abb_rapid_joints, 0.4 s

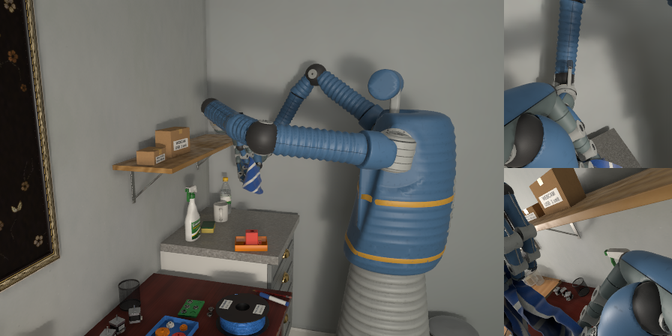R joints 132 13 -5 102 -103 58 104, 642 -141 1171, -35 74 -57, 92 38 -6, 0, tips 26 66 199, 37 86 201, 7 82 200, -22 81 193. L joints 98 28 94 78 -43 -71 -44, 629 -7 1293, -22 -18 -96, 6 98 -19, 0, tips 25 -64 198, 38 -84 201, 7 -81 199, -22 -81 194. Torso joints 408. Camera 128 1709 1637, 26 -94 -21, -96 -27 0
T_ROB_R: MoveAbsJ [131.7,12.6,-5.1,101.5,-103.0,57.9,103.7], vmax, fine, tool0;
T_ROB_R: g_MoveTo 0.0;
T_ROB_R: Set_thumb [26.2,65.8,198.9];
T_ROB_R: Set_index [36.8,86.1,201.1];
T_ROB_R: Set_middle [7.0,81.8,200.0];
T_ROB_R: Set_ring [-21.9,80.5,193.5];
T_ROB_L: MoveAbsJ [98.4,28.5,93.9,78.3,-43.1,-71.1,-43.9], vmax, fine, tool0;
T_ROB_L: g_MoveTo 0.0;
T_ROB_L: Set_thumb [24.5,-63.7,198.1];
T_ROB_L: Set_index [37.6,-84.1,201.1];
T_ROB_L: Set_middle [6.6,-81.0,198.7];
T_ROB_L: Set_ring [-21.9,-80.6,194.0];
Set_torso [408.0];

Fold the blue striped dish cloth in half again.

T_ROB_R: MoveAbsJ [139.7,11.7,-7.9,107.2,-101.6,52.1,96.9], vmax, fine, tool0;
T_ROB_R: Set_thumb [29.6,95.3,187.4];
T_ROB_R: Set_index [36.4,66.6,193.2];
T_ROB_R: Set_middle [7.9,72.8,195.4];
T_ROB_L: MoveAbsJ [98.0,28.3,93.2,78.9,-43.8,-69.3,-43.3], vmax, fine, tool0;
T_ROB_L: g_MoveTo 0.5;
T_ROB_L: Set_thumb [29.6,-90.8,187.7];
T_ROB_L: Set_index [35.8,-64.7,194.1];
T_ROB_L: Set_middle [7.2,-76.3,196.5];
T_ROB_L: Set_ring [-21.9,-80.5,194.0];
